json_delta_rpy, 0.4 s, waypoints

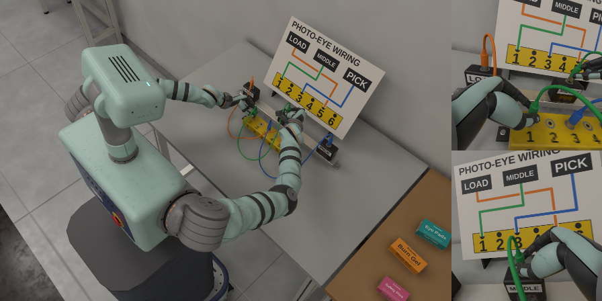R 665 -8 107, 28 78 -56, 95 -29 6, 2, tips 13 29 104, 13 50 105, 6 38 53. L 586 102 64, 19 -80 -56, -96 -28 8, 3, tips 13 -28 105, 13 -49 106, 6 -38 53. Base. Camera -157 -516 1212, 39 41 -83, 73 -69 0

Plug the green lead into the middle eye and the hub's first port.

{"right": {"position": {"x": 1.4, "y": 1.5, "z": -4.0}, "rotation": {"roll": -0.1, "pitch": 0.1, "yaw": 0.0}, "grip": 0.00, "thumb": {"thumb_x": 3.1, "thumb_y": 28.2, "thumb_z": -14.0}, "index": {"index_x": 6.0, "index_y": -28.0, "index_z": -14.0}, "middle": {"middle_x": -0.1, "middle_y": 0.0, "middle_z": 0.5}}, "left": {"position": {"x": -2.8, "y": -0.1, "z": -2.0}, "rotation": {"roll": 0.0, "pitch": -0.5, "yaw": 0.0}, "grip": 0.00, "thumb": {"thumb_x": 2.0, "thumb_y": -23.0, "thumb_z": -9.0}, "index": {"index_x": 4.0, "index_y": 22.0, "index_z": -10.0}, "middle": {"middle_x": 0.0, "middle_y": 0.0, "middle_z": -0.3}}, "base": {"forward": 0.9, "left": 0.2, "turn_left": 0.0}}
